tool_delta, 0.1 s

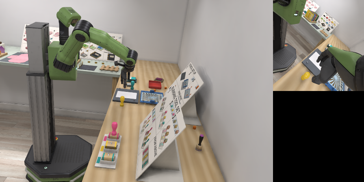R -27 523 1344, 2 100 -1, -17 1 99, 47, tips 15 14 125, 23 81 127, 6 71 123, -10 40 66. Base. Camera 675, 4 39 92, 100 -10 0

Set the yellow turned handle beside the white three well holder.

R500500500500500500518t501475498i493524497m500472460r500500500 B500500500
